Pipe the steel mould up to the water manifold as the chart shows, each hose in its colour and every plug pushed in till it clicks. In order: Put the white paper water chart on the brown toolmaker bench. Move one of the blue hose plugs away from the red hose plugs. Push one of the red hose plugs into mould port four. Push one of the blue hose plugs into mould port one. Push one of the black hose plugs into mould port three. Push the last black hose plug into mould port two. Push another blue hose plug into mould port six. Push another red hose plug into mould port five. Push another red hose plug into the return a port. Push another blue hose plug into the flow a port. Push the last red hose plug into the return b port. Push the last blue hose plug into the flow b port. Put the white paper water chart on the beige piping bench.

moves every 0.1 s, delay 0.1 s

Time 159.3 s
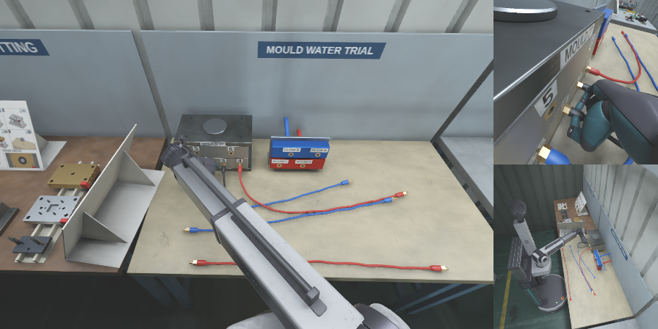C548 R457695418483589543599517504000t515536606i519560604m507532571r492528565l483531557e453644372

R500500505
R500500502
R501500499
R501500497
hold
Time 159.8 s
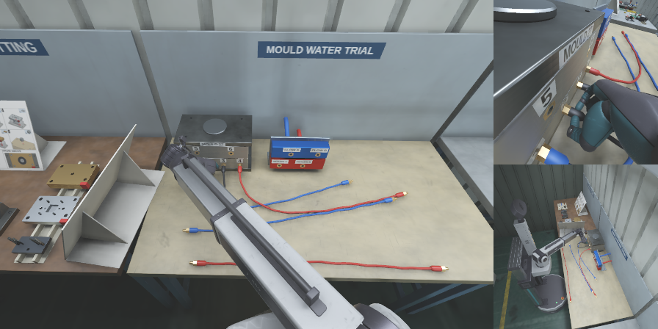C548 R457695417483588544598517504000t517535606i519560604m507532571r492528565l483531557e453644370

hold
hold
Rt502515490i503487492
Rt499500500i500499500r500499500
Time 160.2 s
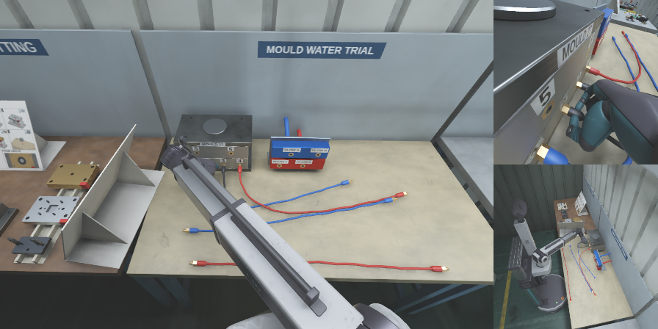C548 R457695416483589543598517504000t517535606i519560604m507532571r492528565l483531557e453643370

Rt500499500i500501500r500500499
Rr500501500
Rt500500499i500501500r500501500
Rt500499499i500501500
